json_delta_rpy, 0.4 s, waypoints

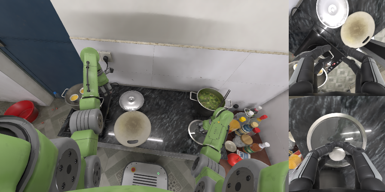R 422 -375 831, 0 0 -100, 10 100 0, 0, tips 19 -5 145, 18 4 145, -18 17 146, -18 -16 146. L 523 306 1061, -5 -6 -100, -69 -72 8, 31, tips 18 24 147, 18 -24 147, -18 -23 146, -18 24 147. Base. Camera 105 8 1672, 55 7 -83, 12 -99 0

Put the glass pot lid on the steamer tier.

{"right": {"position": {"x": 16.1, "y": 138.8, "z": 55.3}, "rotation": {"roll": -0.4, "pitch": 0.1, "yaw": 0.5}, "thumb": {"thumb_x": -0.2, "thumb_y": 24.7, "thumb_z": -15.8}, "index": {"index_x": 0.0, "index_y": -32.9, "index_z": -23.9}, "middle": {"middle_x": 0.0, "middle_y": -36.6, "middle_z": -21.8}, "ring": {"ring_x": 0.0, "ring_y": 35.3, "ring_z": -20.8}}, "left": {"position": {"x": -0.1, "y": 0.2, "z": 0.0}, "rotation": {"roll": -0.1, "pitch": 0.0, "yaw": 0.0}, "thumb": {"thumb_x": 0.0, "thumb_y": -0.1, "thumb_z": 0.0}, "index": {"index_x": 0.0, "index_y": -0.3, "index_z": 0.1}, "middle": {"middle_x": 0.0, "middle_y": -0.3, "middle_z": 0.1}, "ring": {"ring_x": 0.0, "ring_y": 0.4, "ring_z": -0.4}}, "base": {"forward": 0.1, "left": 0.0, "turn_left": 0.0}}
